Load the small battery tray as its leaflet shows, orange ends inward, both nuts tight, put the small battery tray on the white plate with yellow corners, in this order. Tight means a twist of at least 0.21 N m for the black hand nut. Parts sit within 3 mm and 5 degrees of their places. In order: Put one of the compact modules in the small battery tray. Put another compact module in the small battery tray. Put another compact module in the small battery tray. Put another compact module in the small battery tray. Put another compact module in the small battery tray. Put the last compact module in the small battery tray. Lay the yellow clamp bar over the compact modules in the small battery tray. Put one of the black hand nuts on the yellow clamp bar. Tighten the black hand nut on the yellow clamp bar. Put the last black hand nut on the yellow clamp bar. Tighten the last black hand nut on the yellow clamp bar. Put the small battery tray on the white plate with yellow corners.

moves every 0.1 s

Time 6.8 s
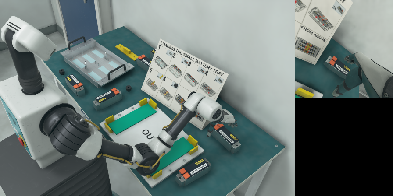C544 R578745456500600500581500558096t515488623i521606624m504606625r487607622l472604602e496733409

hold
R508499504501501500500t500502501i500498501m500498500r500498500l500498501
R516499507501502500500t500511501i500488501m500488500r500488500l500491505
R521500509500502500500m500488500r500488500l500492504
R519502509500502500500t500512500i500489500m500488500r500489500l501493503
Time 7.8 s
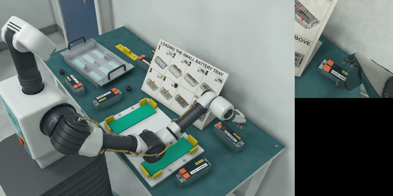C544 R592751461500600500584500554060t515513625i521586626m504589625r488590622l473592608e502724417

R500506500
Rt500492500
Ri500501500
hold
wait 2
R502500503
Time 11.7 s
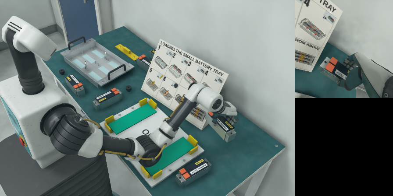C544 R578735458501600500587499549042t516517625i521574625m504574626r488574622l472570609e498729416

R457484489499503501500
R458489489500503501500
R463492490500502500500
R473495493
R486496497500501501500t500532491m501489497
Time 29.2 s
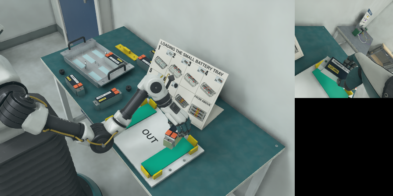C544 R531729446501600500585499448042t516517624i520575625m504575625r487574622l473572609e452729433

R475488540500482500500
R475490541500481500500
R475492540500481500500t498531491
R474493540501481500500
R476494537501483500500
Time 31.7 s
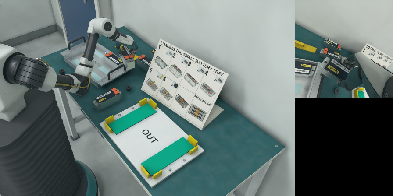C544 R469726577500600501592499540042t515517624i521574626m504575625r487574622l473573609e415733518

B513532576
B512530571
B511527565
B510523557
B509520549
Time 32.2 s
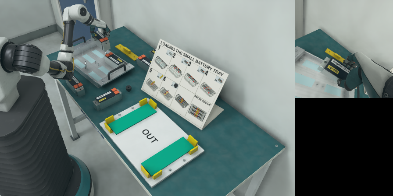C544 R430726615500600501579499561042t515517624i521574626m504575625r487574622l473573609e391733545

B507516539
B505512529
B503507518
hold
hold
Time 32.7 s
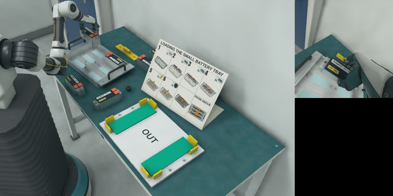C544 R417726624500600501575499567042t515517624i521574626m504575625r487574622l473573609e381733553

R500496500 B500500500
R501498509500499500500
R502499518500498500500
R504504523501498500500
R506509523501498501500
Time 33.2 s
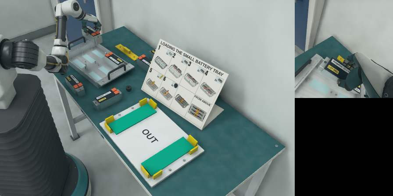C544 R419729632500600501573499568042t515517624i521574626m504575625r487574622l473573609e383731555

R506516520501498501500
R504520515
R502522509501499500500
R500520505
R500515501
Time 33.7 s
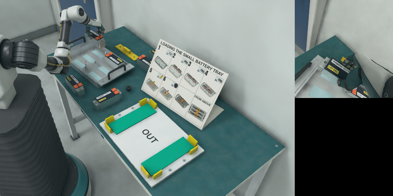C544 R421740638499600501572500570042t515517624i521574626m504575625r487574622l473573609e385732554

R499508500
R499503499
hold
hold
R499496499
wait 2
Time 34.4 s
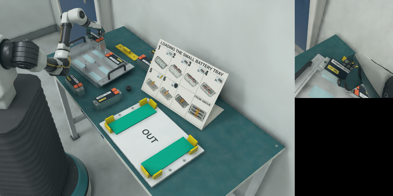C544 R421743638499600502572500570042t515517624i521574626m504575625r487574622l473573609e384734553

R502496498
R504498497
R504503497t500531491l501498500
R501509498
R499515498
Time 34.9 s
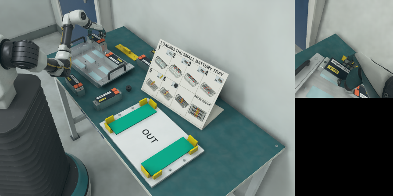C544 R423746637499600502572500570042t515517624i521574626m504575625r487574622l473573609e386735551

R498518498
R498517499
R499513499
R499510499
R499507499
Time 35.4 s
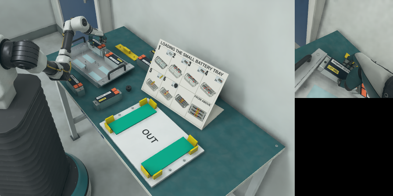C544 R422755637499600502572500570042t515517624i521574626m504575625r487574622l473573609e385738548

R499505499
R499504499
R499504499
R498505499
R498504499
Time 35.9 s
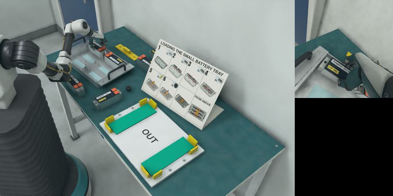C544 R422760637499600502572500570042t515517624i521574626m504575625r487574622l473573609e385739546

R498502499
R499500499
hold
hold
R499501499t500516497i499491498m500496499r500497499l500499500
R499500499t501500500i500499500m500499500r500499500l500501500
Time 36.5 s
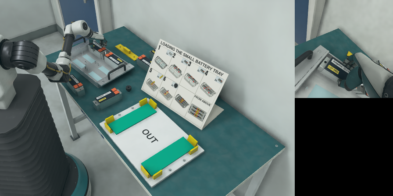C544 R422761637499600502572499570043t515517624i521574625m504575625r487574622l473573609e385739546

R499499499t500498500i500502500m500502500r500502500l500502500
R499498499t500497500i500504500m500505500r500505500l500504500
R499496498t500493500i500509500m500510500r500507500l500509500
R500494498i500507500m500506500r500507500
R501491498t500497500i500504500l500505500
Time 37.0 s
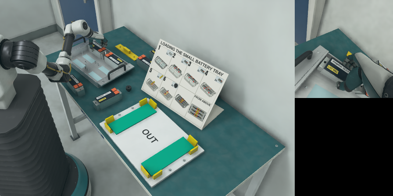C544 R423760637499600502572500570059t515509624i521583626m504583625r487582622l473582609e385739546

R504488497t500501500l499504500
R512483494500501500500i500499500
R522479489
R534479483
R542483479
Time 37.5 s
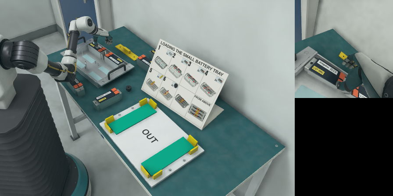C544 R433752632499600502572500569058t515510624i521583626m504583625r487583622l473586609e393738545

R548488477499501500500
R548492477
R548495476
R549496476500501500500
R549497476
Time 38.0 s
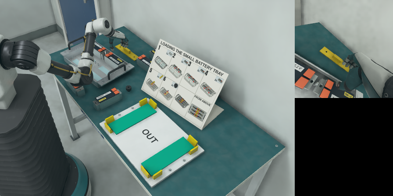C544 R458750621498600501573501568058t515510624i521583626m504583625r487583622l472586609e416735535

R548498476500502499500
R549498476
R549498476
R548497476499501500500
R548498476
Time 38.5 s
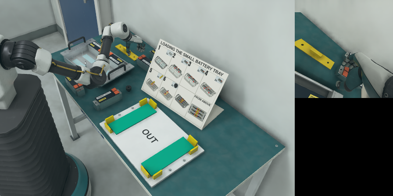C544 R484750608499600500575501567057t515510624i521583626m504583625r487583622l472586609e435726521

R544499478
R538500481500501499500
R528503486
R517505491
R507505495
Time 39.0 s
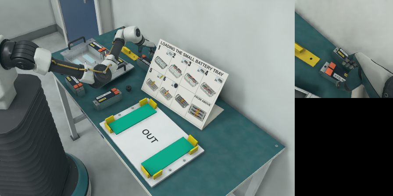C544 R499752601499600499575501566057t515510624i521583626m504583625r487583622l472586609e443719515

R501504498
R499502499
hold
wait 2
R501499496501501500500t500497500i500504500m500503500r500503500l501500500
R504501493
